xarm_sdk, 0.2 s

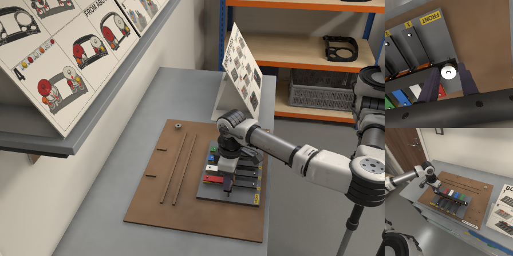R 642 182 85, 0 0 -100, 11 99 0, 33. Base. Camera 573 1006 915, 17 -78 -60, -98 -20 -2
arm.set_servo_cartesian([642.1, 182.4, 85.0, -179.9, 0.0, 173.4])
arm.set_gripper_position(252)
base.move(0.0, 0.0, 0.0)

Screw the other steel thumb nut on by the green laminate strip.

arm.set_servo_cartesian([642.1, 182.4, 92.0, -179.9, 0.0, 173.4])
arm.set_gripper_position(291)
base.move(0.0, -0.1, 0.0)
